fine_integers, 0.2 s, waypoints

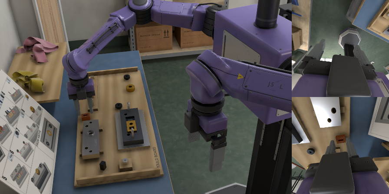R 594 -285 53, 0 0 -100, 99 -14 0, 37. L 401 286 269, 0 0 -100, 0 -100 0, 94. Base. Camera 707 806 837, -26 -78 -57, -94 35 -5
59351,-28542,5304,-23720,-20582,-4,3682,40114,28620,26882,31414,3,8,9400,0,0,0

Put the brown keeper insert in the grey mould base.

59440,-28475,4889,-23810,-20478,-2,4782,40115,28609,26882,31416,2,8,9400,16,0,0
